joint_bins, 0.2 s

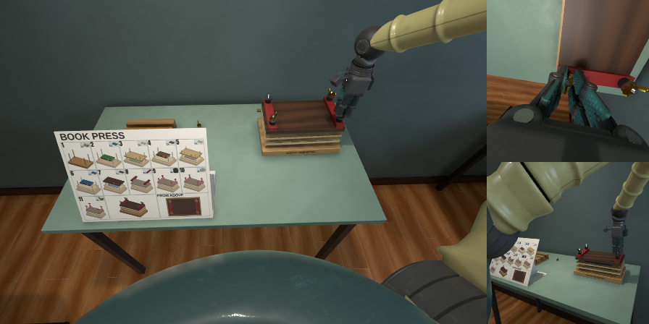R joints 148 51 7 105 -61 -54 -51, 665 -518 193, 0 0 -100, 95 -32 0, 14. Torso joints 681. Head -14 52. Camera 123 -19 723, 60 -15 -78, -25 -97 0

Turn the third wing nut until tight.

130 116 117 128 142 139 202 0 127 128 128
